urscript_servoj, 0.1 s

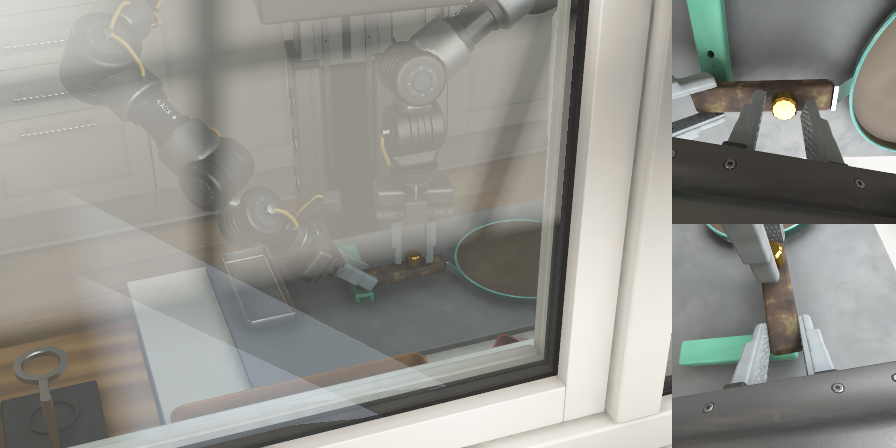R joints 75 30 -113 80 -21 28 49, 536 -89 59, -9 76 -64, 99 13 0, 29. L joints 90 -7 -120 74 -60 7 -14, 528 -11 79, 2 -1 -100, 13 99 -1, 36. Torso joints 759. Camera 1884 -330 1003, -84 13 -53, 17 98 -4
servoj([1.3063, 0.5322, -1.9753, 1.3918, -0.3720, 0.4920, 0.8626]) # right
rq_move(188) # right
servoj([1.5766, -0.1244, -2.0925, 1.2931, -1.0553, 0.1247, -0.2504]) # left
rq_move(172) # left
set_torso([0.759])

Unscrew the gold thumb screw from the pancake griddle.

servoj([1.3070, 0.5317, -1.9759, 1.3918, -0.3729, 0.4919, 0.8622]) # right
rq_move(254) # right
servoj([1.5763, -0.1227, -2.0912, 1.2972, -1.0560, 0.1224, -0.2467]) # left
rq_move(179) # left
